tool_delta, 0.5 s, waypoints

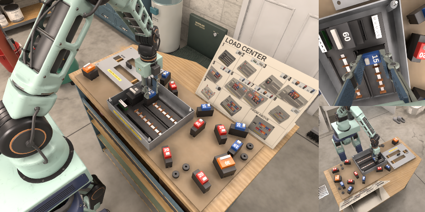R -45 685 684, 1 100 -1, 75 0 66, 37. Base. Camera 774, -1 75 66, 100 1 0

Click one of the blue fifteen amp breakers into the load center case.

R500501502500500500512
